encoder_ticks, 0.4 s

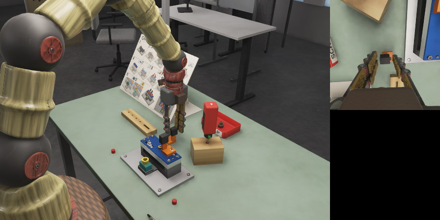R joints -12 23 33 83 0 41 110, 617 124 66, -1 0 -100, -99 15 1, 42. Torso joints 255. Camera -100 -562 735, 60 61 -51, 71 -70 0
1913,2307,2426,2996,2046,2512,3304,42,255

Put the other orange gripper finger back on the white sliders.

1913,2307,2426,2997,2046,2512,3304,20,255
